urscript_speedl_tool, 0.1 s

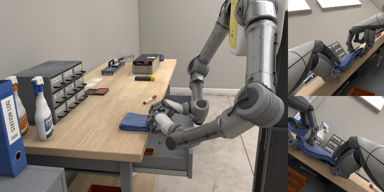R 34 522 1224, -79 61 2, -61 -79 2, 21, tips 15 32 134, 26 69 136, 7 69 136, -11 44 71. L 23 520 1112, -51 62 60, 40 79 -47, 18, tips 16 -34 135, 26 -68 136, 7 -68 135, -11 -44 71. Camera 688, -1 32 95, 100 3 0

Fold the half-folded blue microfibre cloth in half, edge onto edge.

speedl(in_tool([0.005, 0.010, -0.015, 0.00, 0.00, 0.00]), a=5) # right
rq_move(231) # right
set_thumb([0.000, 0.000, 0.000]) # right
set_index([0.000, 0.000, 0.000]) # right
set_middle([0.000, -0.012, -0.003]) # right
set_ring([0.000, 0.000, 0.000]) # right
speedl(in_tool([0.001, -0.007, -0.007, 0.00, 0.00, 0.00]), a=5) # left
rq_move(221) # left
set_thumb([0.000, -0.017, -0.015]) # left
set_index([-0.004, 0.001, -0.014]) # left
set_middle([0.000, 0.000, -0.010]) # left
set_ring([0.000, 0.004, -0.009]) # left
